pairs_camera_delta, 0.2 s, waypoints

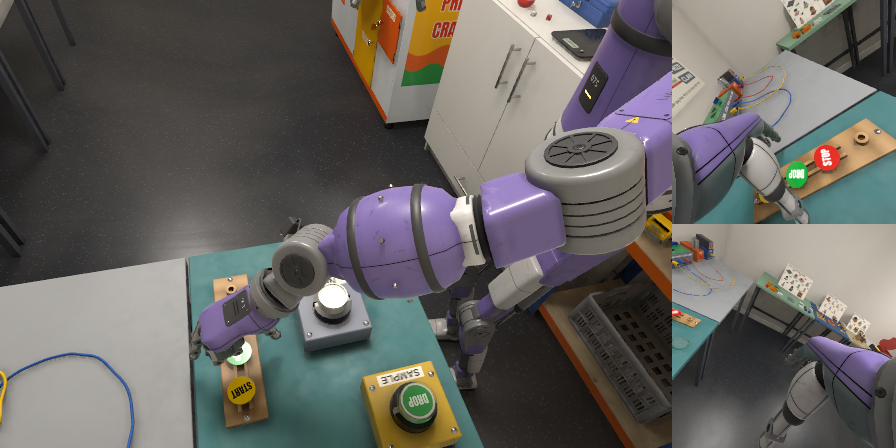R 92 -393 750, -7 65 76, -100 -5 -4, 96, tips 15 -12 123, 21 106 124, 4 106 125, -13 107 122. L -148 176 623, -7 65 76, 95 -19 25, 72, tips 15 12 123, 15 -106 124, 6 -44 75, -10 -40 66. Camera 649, 7 -65 -76

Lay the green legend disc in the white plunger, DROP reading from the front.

R: position x=+0 y=+0 z=+0 rotation rx=+0.0 ry=+0.1 rz=+0.1 | L: position x=+0 y=+0 z=+0 rotation rx=-0.1 ry=+0.4 rz=+0.5 grip=-23 thumb thumb_x=+0 thumb_y=-14 thumb_z=+2 index index_x=+0 index_y=+18 index_z=-3 middle middle_x=+0 middle_y=+1 middle_z=+0 ring ring_x=+0 ring_y=+0 ring_z=+0
